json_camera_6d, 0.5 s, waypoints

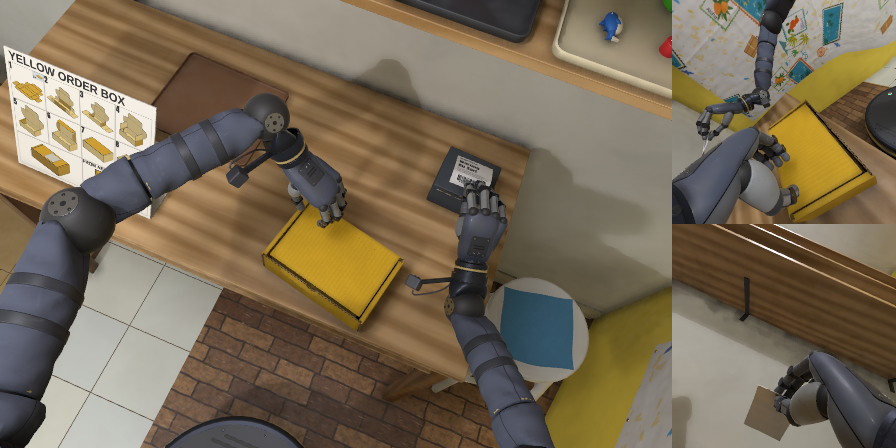R 252 -66 963, 7 -81 58, 16 -56 -81, 0, tips 15 40 124, 21 53 124, 4 53 125, -13 48 121, -27 50 109. L -45 -21 953, -7 40 91, -82 -54 17, 34, tips 15 -23 124, 21 -72 125, 4 -71 125, -12 -72 122, -27 -75 109. Base. Camera 1812, 8 -40 -91
{"right": {"position": [0.252, -0.066, 0.963], "rotation": [-0.984, -0.153, -0.087, 0.159, -0.563, -0.811], "gripper": 0.000, "thumb": [0.015, 0.040, 0.124], "index": [0.021, 0.053, 0.124], "middle": [0.004, 0.053, 0.125], "ring": [-0.013, 0.048, 0.121], "little": [-0.027, 0.050, 0.109]}, "left": {"position": [-0.045, -0.021, 0.953], "rotation": [-0.562, 0.739, -0.371, -0.824, -0.540, 0.171], "gripper": 0.034, "thumb": [0.015, -0.023, 0.124], "index": [0.021, -0.072, 0.125], "middle": [0.004, -0.071, 0.125], "ring": [-0.012, -0.072, 0.122], "little": [-0.027, -0.075, 0.109]}, "base": [0.000, 0.000, 0.000]}

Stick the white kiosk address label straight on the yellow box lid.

{"right": {"position": [0.251, -0.066, 0.963], "rotation": [-0.985, -0.152, -0.088, 0.159, -0.563, -0.811], "gripper": 0.000, "thumb": [0.015, 0.043, 0.123], "index": [0.021, 0.051, 0.124], "middle": [0.004, 0.052, 0.124], "ring": [-0.013, 0.048, 0.121], "little": [-0.028, 0.051, 0.109]}, "left": {"position": [-0.045, -0.022, 0.954], "rotation": [-0.562, 0.739, -0.371, -0.824, -0.540, 0.171], "gripper": 0.034, "thumb": [0.015, -0.022, 0.124], "index": [0.021, -0.071, 0.125], "middle": [0.004, -0.071, 0.125], "ring": [-0.013, -0.072, 0.122], "little": [-0.027, -0.074, 0.109]}, "base": [0.000, 0.000, 0.000]}
